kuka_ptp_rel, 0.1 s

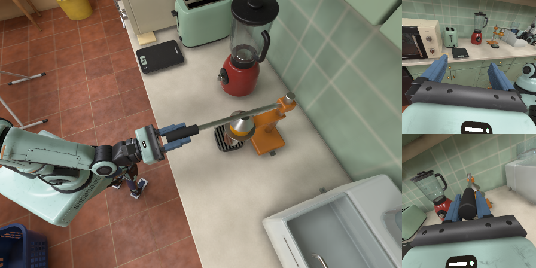R joints 58 -31 -10 140 146 47 31, 162 -556 259, 69 -72 3, -71 -68 -18, 32. L joints -2 -23 -37 109 56 90 66, 237 278 299, 49 -86 -14, -87 -48 -9, 94. Torso joints 280. Camera -22 -705 753, 37 19 -91, 41 -91 -3

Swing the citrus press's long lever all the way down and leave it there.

R: PTP_REL {A1 -0.07, A2 0.10, A3 -0.15, A4 0.00, A5 -0.22, A6 0.14, A7 -0.02}
R: GRIP(0.0)
